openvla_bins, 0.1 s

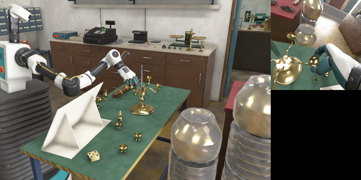R -15 -27 1462, 20 82 54, 70 27 -66, 38, tips 14 19 124, 23 72 125, 6 71 125, -10 43 56, -22 42 51. Base. Camera 740, -1 -93 -37

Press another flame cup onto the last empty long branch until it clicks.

128 130 128 128 128 128 61 128 128 128 128 128 128 128 128 128 128 128 128 128 128 128 128 128 128
